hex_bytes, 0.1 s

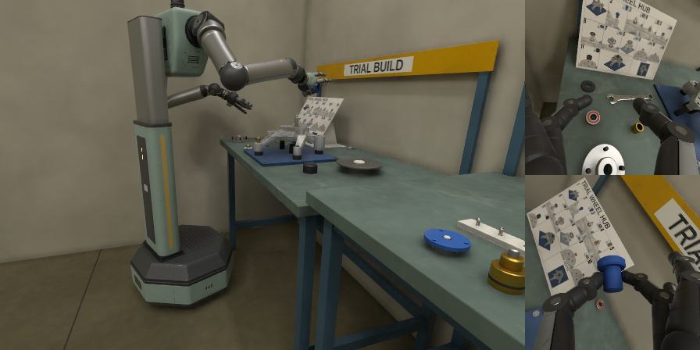R 266 -3 1557, 54 29 79, 67 -72 -19, 19, tips 0 -19 144, 23 77 145, 0 17 146, -23 78 145. L -80 103 1870, 91 42 -3, 11 -29 -95, 54, tips 0 37 145, 23 -103 129, 0 -35 147, -23 -102 130. Base. Camera 1088, 0 28 96, 100 -1 0

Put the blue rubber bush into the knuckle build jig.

8A178388B8A68B27DCF8B80080080080080080080080080080080080083085E8437997FE7F0927800800800800800800800800800800800800800800800
